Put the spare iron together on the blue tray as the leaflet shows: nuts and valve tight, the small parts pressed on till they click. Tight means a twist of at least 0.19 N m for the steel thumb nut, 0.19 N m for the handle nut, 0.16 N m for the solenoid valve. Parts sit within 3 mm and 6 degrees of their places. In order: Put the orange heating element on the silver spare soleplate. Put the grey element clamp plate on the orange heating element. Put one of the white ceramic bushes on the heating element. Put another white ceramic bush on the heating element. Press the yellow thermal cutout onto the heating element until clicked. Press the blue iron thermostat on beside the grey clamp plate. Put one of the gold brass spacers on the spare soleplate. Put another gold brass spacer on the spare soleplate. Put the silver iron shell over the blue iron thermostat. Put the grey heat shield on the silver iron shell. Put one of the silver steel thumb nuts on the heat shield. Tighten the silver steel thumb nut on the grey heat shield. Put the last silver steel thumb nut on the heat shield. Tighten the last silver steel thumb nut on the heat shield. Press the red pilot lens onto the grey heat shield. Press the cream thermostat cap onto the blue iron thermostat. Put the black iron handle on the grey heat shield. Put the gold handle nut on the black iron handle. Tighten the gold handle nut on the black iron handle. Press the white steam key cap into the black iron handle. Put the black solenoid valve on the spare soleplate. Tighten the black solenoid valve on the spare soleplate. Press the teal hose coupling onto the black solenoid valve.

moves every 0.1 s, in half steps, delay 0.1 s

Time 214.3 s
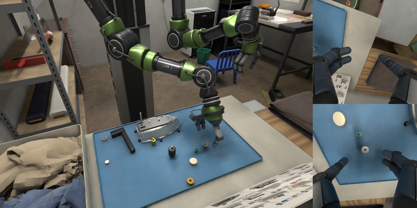C536 R542637377499600503466497594100t500442646i512559647m488558646e462562431 L596600440500600499585500553060t500539637i512462638m488462638e525576489

hold
Ri500505499
hold
Rt500504500i500496500m500496500
Rt500512500i500488500m500488500
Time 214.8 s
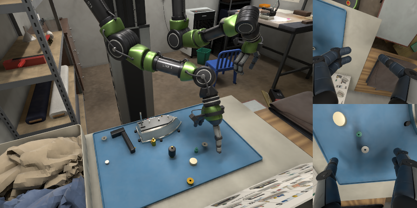C536 R542637377499600503466497594126t500426646i512573647m488573647e462562431 L596600440500600499585500553060t500539637i512462638m488462638e525576489

Ri500488500
Rt500510499i500490499m500490499
Rt500510499i500490499m500490499
Rt500511500i500489500m500489500
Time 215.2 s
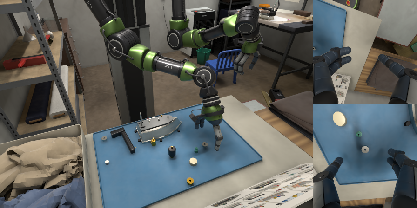C536 R542637377499600503466497594097t500442645i512556646m488556646e462562431 L596600440500600499585500553060t500539637i512462638m488462638e525576489

Rt500512500i500488500m500488500
Rt500512500i500487500m500488500
Rt500512500i500488500m500488500
Rt500512500i500488500m500488500
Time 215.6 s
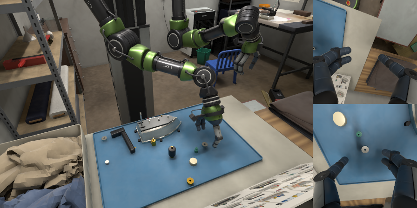C536 R542637377499600503466497594068t500456646i512542647m488542647e462562431 L596600440500600499585500553060t500539637i512462638m488462638e525576489

Rt500512500i500488500m500488500
Rt500512500i500488500m500488500
Rt500502500i500498500m500498500
Rt500510498i500492499m500492499
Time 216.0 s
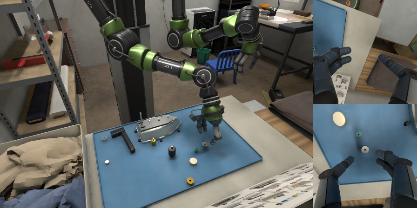C536 R542637377499600503466497594047t500467646i512531647m488532647e462562431 L596600440500600499585500553060t500539637i512462638m488462638e525576489

Rt500502500i500499500m500498500
Rt500511498i500492499m500492499
Rt500501501i500498501m500498501
Rt500507499i500494499m500495499
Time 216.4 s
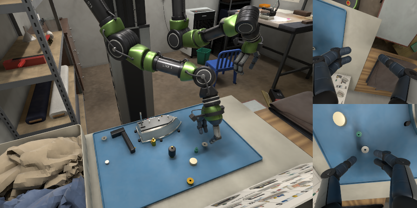C536 R542637377499600503466497594035t500475644i512526646m488526646e462562431 L596600440500600499585500553060t500539637i512462638m488462638e525576489

Rt500497501i500501500m500501500
Ri500501500m500501500
hold
hold
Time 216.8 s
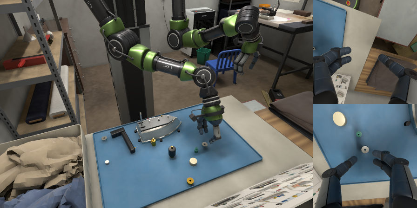C536 R542637377499600503466497594037t500472645i512526646m488527646e462562431 L596600440500600499585500553060t500539637i512462638m488462638e525576489

hold
R496522502t500502500i500499500m500499500
R496542502t500510497i500493498m500493498
R496546502t500503500i500498500m500498500
R496532502t500510497i500492498m500492498
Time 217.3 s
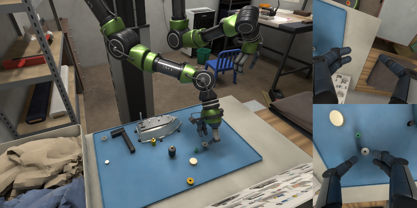C536 R542644377499600503466497594029t500477644i512523646m488523646e464561430 L596600440500600499585500553060t500539637i512462638m488462638e525576489

Rt500498501i500500501m500500501
Rt500504500i500497500m500497500
Rt500495502i500503501m500502501
Rt500497501i500502501
Rm500502501
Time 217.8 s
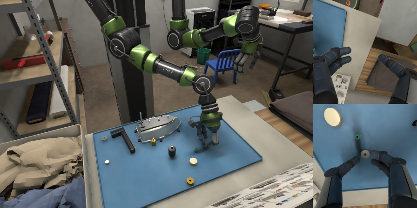C536 R542645377499600503466497594026t500478645i512521646m488521646e464561430 L596600440500600499585500553060t500539637i512462638m488462638e525576489

R498500500
hold
hold
hold
R494506501
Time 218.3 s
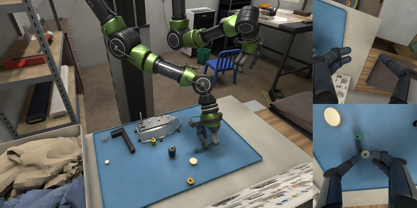C536 R542645377499600503466497594030t500476645i512523647m488523647e464561430 L596600440500600499585500553060t500539637i512462638m488462638e525576489

R492514499
R492520499
R496518500
R498514500
